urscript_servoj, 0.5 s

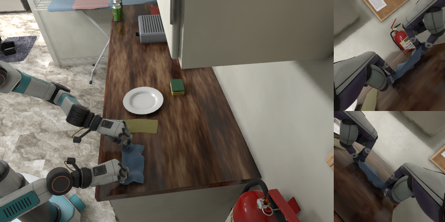R joints 68 0 -87 75 -153 25 -139, 534 302 38, 27 42 -87, 43 75 50, 0, tips 16 35 121, 24 48 119, 6 49 122, -8 28 64, -17 31 57. L joints -15 35 12 131 -4 -60 43, 450 400 39, 46 22 -86, -79 -34 -51, 0, tips 14 -41 120, 26 -50 120, 3 -49 120, -8 -28 64, -17 -31 57. Torso joints 440. Camera 897 81 785, -42 55 -72, 79 61 0
servoj([1.1821, -0.0016, -1.5217, 1.3175, -2.6673, 0.4411, -2.4310]) # right
rq_move(255) # right
set_thumb([0.016, 0.035, 0.121]) # right
set_index([0.024, 0.048, 0.119]) # right
set_middle([0.006, 0.049, 0.122]) # right
set_ring([-0.008, 0.028, 0.064]) # right
set_little([-0.017, 0.031, 0.057]) # right
servoj([-0.2649, 0.6144, 0.2070, 2.2951, -0.0646, -1.0432, 0.7514]) # left
rq_move(255) # left
set_thumb([0.014, -0.041, 0.120]) # left
set_index([0.026, -0.050, 0.120]) # left
set_middle([0.003, -0.049, 0.120]) # left
set_ring([-0.008, -0.028, 0.064]) # left
set_little([-0.017, -0.031, 0.057]) # left
set_torso([0.440])

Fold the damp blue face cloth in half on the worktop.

servoj([1.0574, 0.1062, -1.4669, 1.4699, -2.8247, 0.4133, -2.4117]) # right
set_thumb([0.019, 0.062, 0.108]) # right
set_index([0.019, 0.035, 0.113]) # right
set_middle([0.005, 0.036, 0.114]) # right
set_ring([-0.008, 0.028, 0.063]) # right
set_little([-0.016, 0.031, 0.057]) # right
servoj([-0.3852, 0.4948, 0.1816, 2.3622, -0.2684, -0.9497, 0.7972]) # left
set_thumb([0.019, -0.065, 0.108]) # left
set_index([0.019, -0.035, 0.113]) # left
set_middle([0.005, -0.041, 0.115]) # left
set_little([-0.016, -0.031, 0.058]) # left
set_torso([0.441])
